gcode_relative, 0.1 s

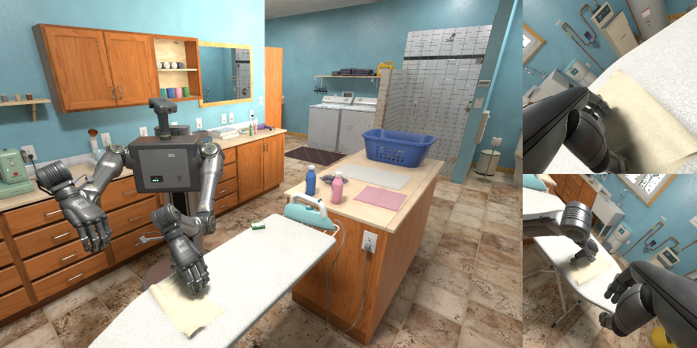R 804 -45 1093, 5 -2 -100, 47 88 1, 26, tips 18 33 148, 25 78 149, 5 78 149, -15 78 145, -33 81 130. L 797 219 905, -5 6 -100, -78 -63 0, 90, tips 18 -2 148, 25 -109 149, 5 -110 149, -15 -110 145, -33 -112 128. Camera 1574 434 1611, -93 6 -36, 7 100 -1

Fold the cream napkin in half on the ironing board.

T1 G91 G1 X0.0 Y0.0 Z0.0 A0.0 B0.0 C0.0 S26.4
T2 G91 G1 X0.0 Y0.0 Z0.0 A0.0 B0.0 C0.0 S90.0
